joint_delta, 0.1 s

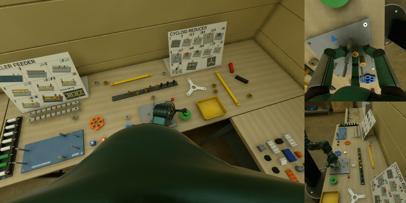R joints 15 -7 119 -13 -74 -161, 377 -105 43, 0 0 -100, -82 58 0, 17, tips 0 -16 152, 13 8 152, -16 9 152. Torso joints 716. Base. Camera 95 -5 792, 48 -4 -88, -8 -100 0

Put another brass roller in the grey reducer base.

R500500500500500500510t500496500i506503500m497502500 B500500500
